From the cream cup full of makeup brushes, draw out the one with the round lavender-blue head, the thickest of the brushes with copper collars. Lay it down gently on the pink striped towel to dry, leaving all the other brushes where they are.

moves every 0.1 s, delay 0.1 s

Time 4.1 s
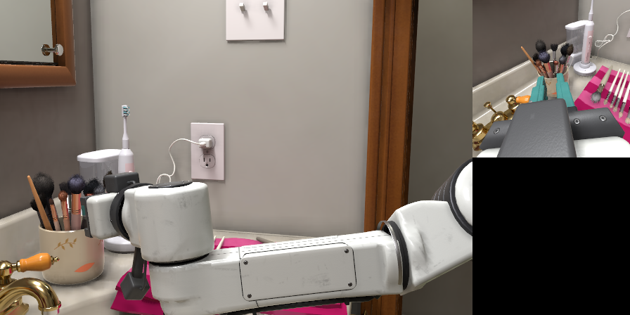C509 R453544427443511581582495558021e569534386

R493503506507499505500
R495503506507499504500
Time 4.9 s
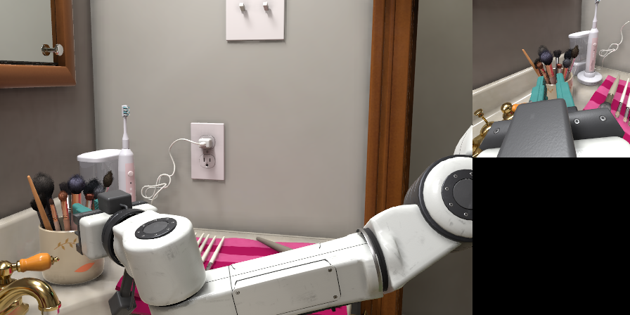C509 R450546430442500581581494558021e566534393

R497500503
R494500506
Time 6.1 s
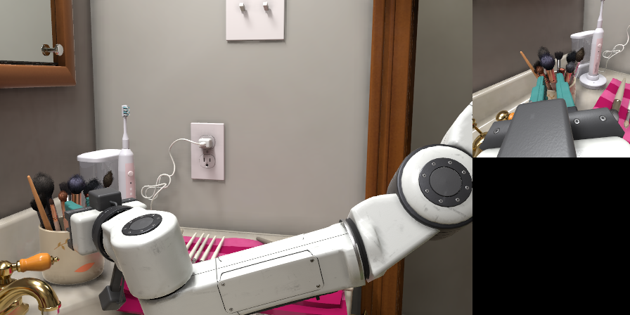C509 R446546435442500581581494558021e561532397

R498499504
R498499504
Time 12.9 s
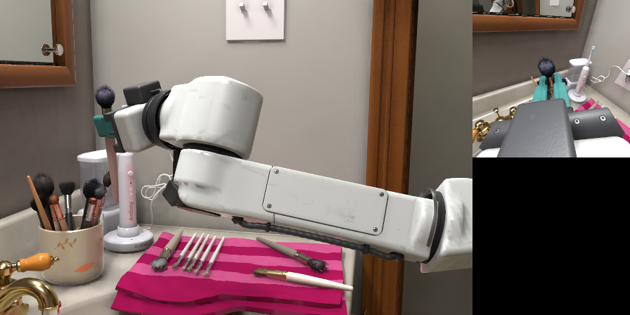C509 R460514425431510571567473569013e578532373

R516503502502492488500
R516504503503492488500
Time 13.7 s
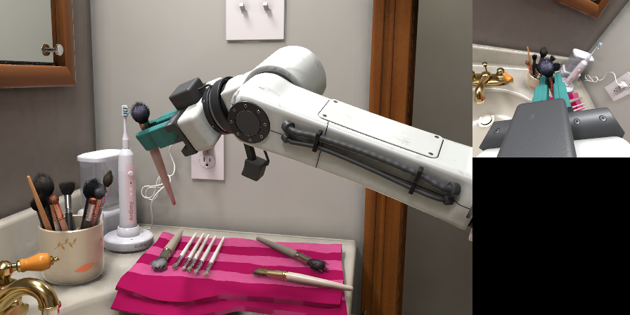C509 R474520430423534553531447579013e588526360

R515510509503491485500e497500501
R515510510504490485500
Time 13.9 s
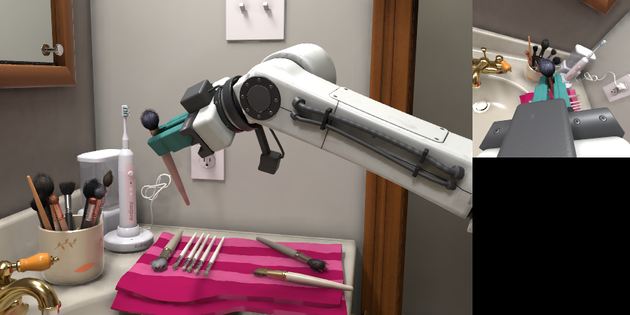C509 R476522431423539550523444580013e588526361

R515511510504490485500
R514513509503490485500
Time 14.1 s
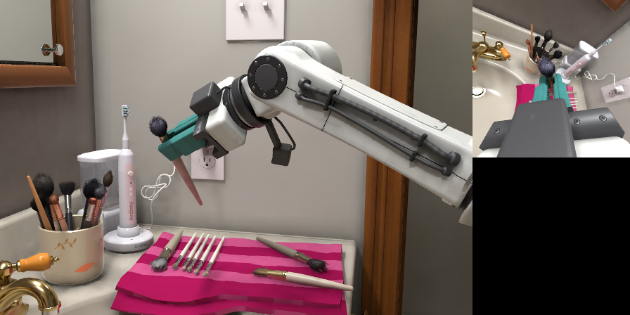C509 R480525434424548544507439579013e586527362

R513513507503490485500
R514513509503490485500
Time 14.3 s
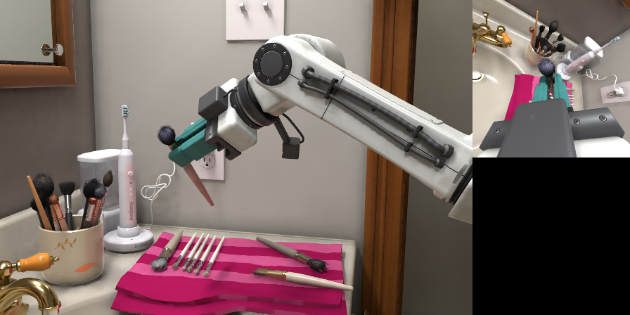C509 R482527435426554541498437578013e586528363

R514513510503490486500e489499507
R513513510503490486500
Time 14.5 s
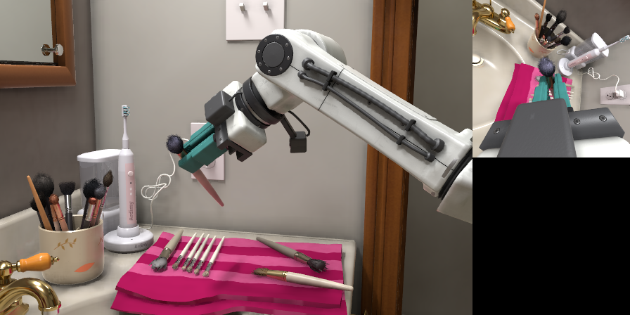C509 R486531438430562536482436575013e583528366

R513513509503490485500
R512514510503490485500
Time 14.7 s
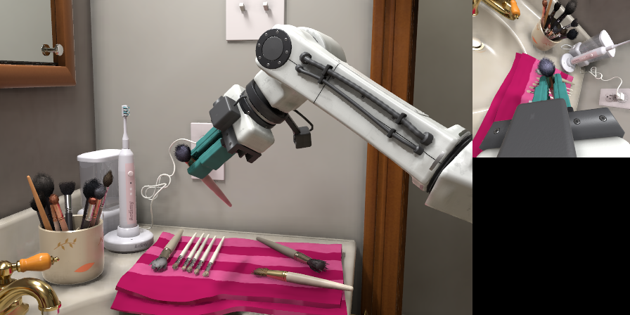C509 R488533439434567533473437573013e582528366

R511514510503490485500
R510515508503490486500
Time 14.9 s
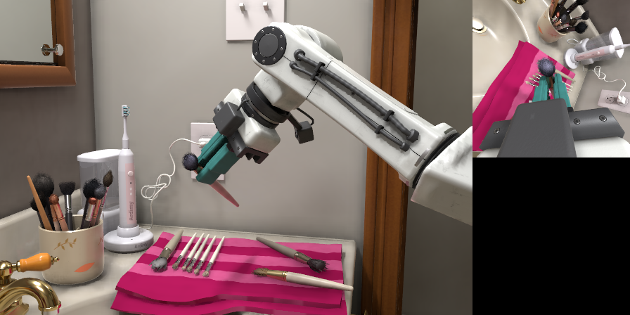C509 R490536441439573530461439569013e579529369

R510515508503490486500
R510515508503490486500e489499510
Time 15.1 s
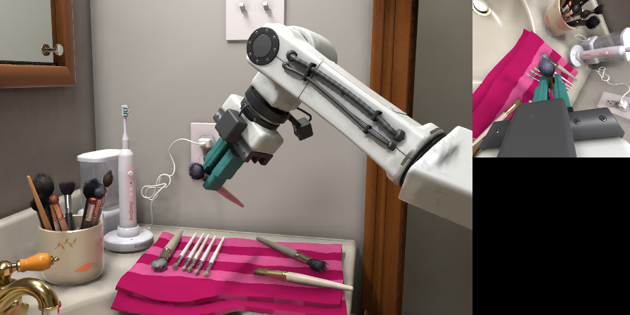C509 R493540443446580527447443563013e575529373

R509515508503491485500
R509514507503491486500
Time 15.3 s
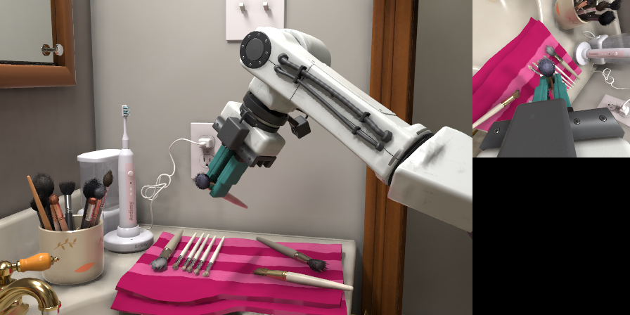C509 R495542444451584525439447559013e574529374

R508514506503491486500
R508514506503491487500
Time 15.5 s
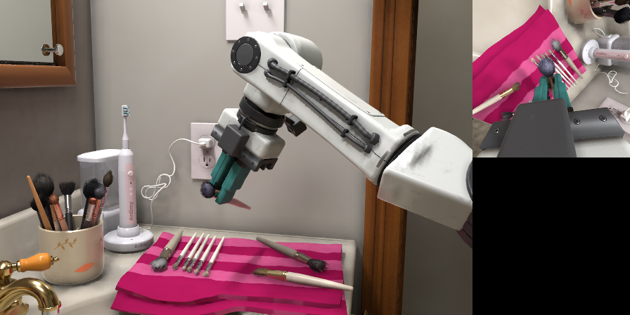C509 R497545446459588524430452553013e572529376

R507514507503491487500
R506514506503491487500
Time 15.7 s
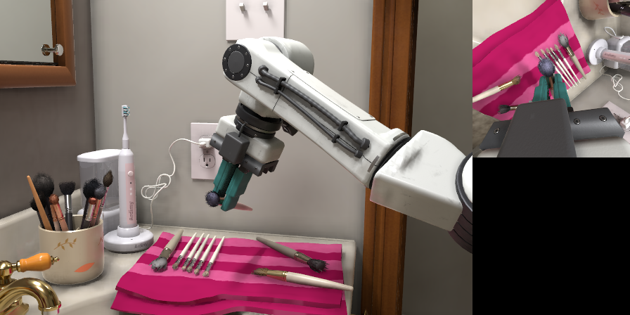C509 R498549447466591524422458547013e571530378

R505513506503491487500
R505513506503491488500e495501508
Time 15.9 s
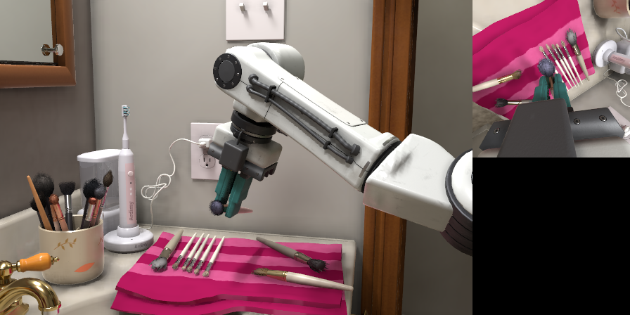C509 R499552449473593524415466541013e569531381

R505514505503492489500
R505513504503492489500
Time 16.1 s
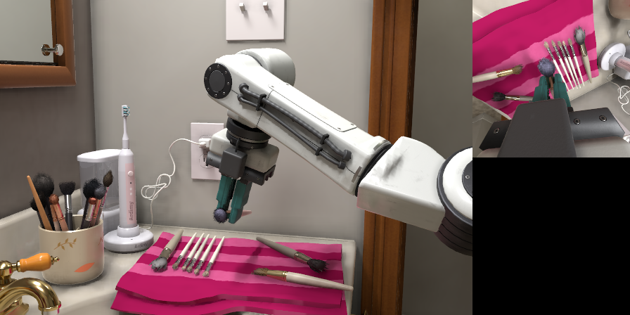C509 R501555450482595525409474533013e568531384

R504512504503492489500
R502512503502493489500
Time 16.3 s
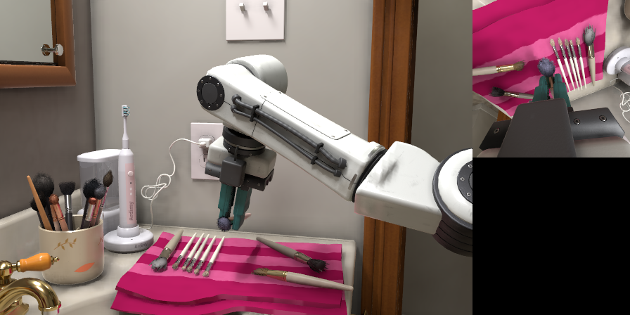C509 R501558451488596526405481527013e567532386

R501513503502493490500
R501512503502493490500
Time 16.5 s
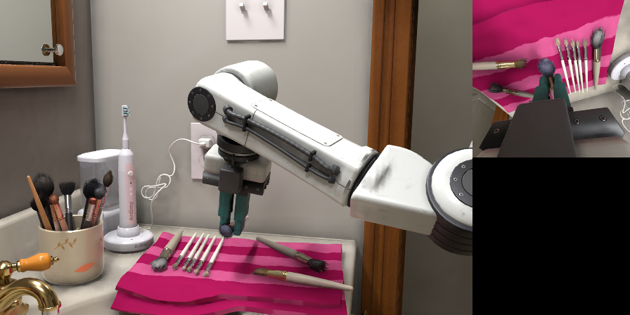C509 R502561452494596527403488521013e566532388

R501511502502494491500
R501511502502495493500
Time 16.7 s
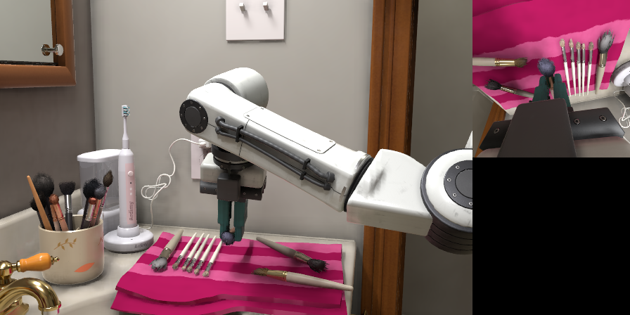C509 R502563452500596528402495517013e566532389

R501511502501496495500
R500511501501498497500
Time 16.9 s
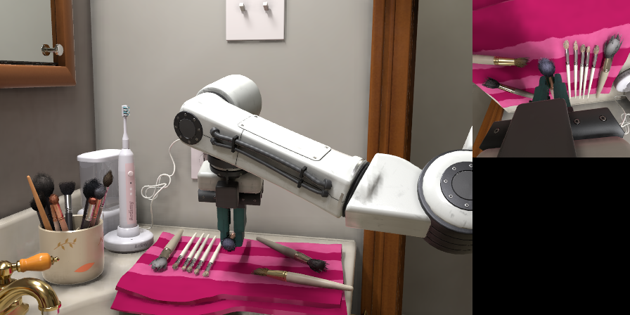C509 R502566453503596529401499514013e566533390

R500510501
R500506501
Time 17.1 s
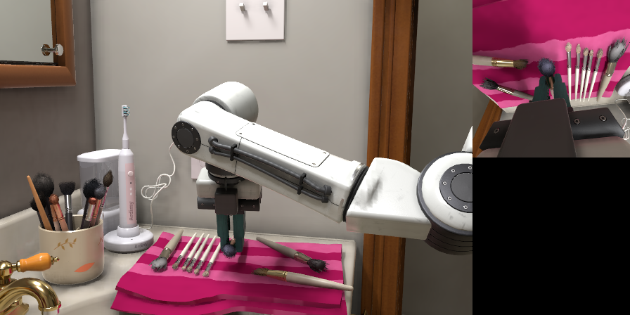C509 R502568453504595530401500513013e566534391

hold
hold
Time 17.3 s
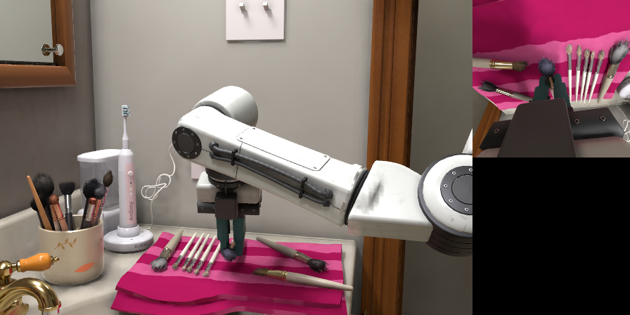C509 R502569453504595530401500513013e567534391

hold
R500502500e499498497
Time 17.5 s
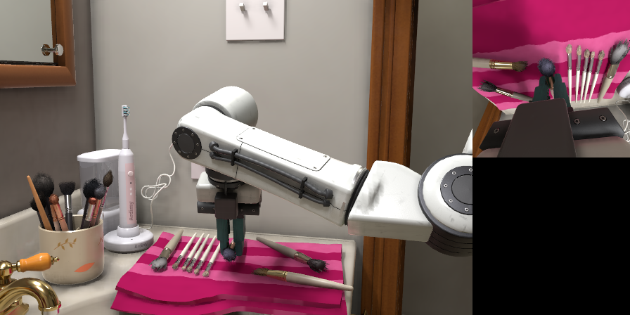C509 R502569453504595530401500513013e567534391

R500504500
R500505499
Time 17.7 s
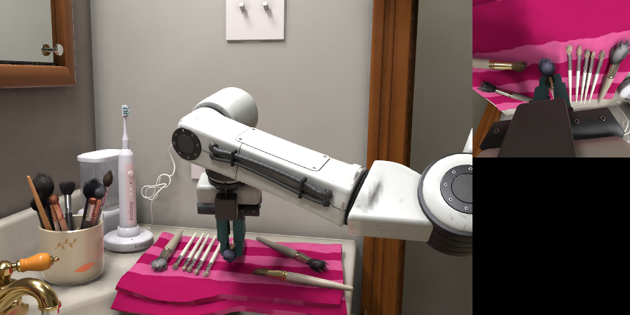C509 R502570453504595530401500513013e566534390

R500505500
R500506500
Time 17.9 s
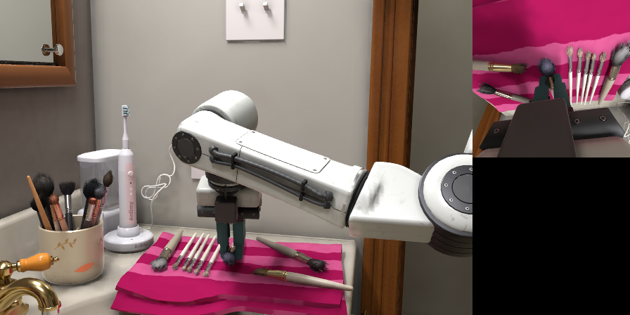C509 R502571453504595530401500513013e567534391

R500506500
R500505500
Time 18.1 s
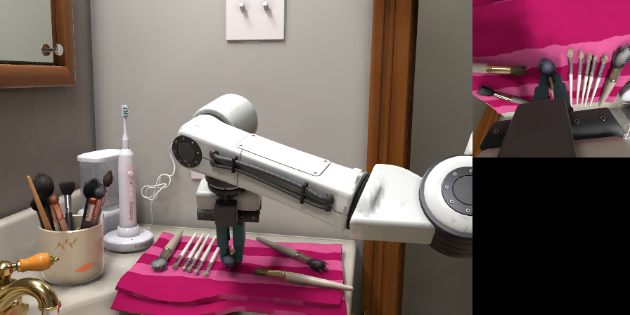C509 R502572453504595530401500513013e567535391

R500504500
R501503501
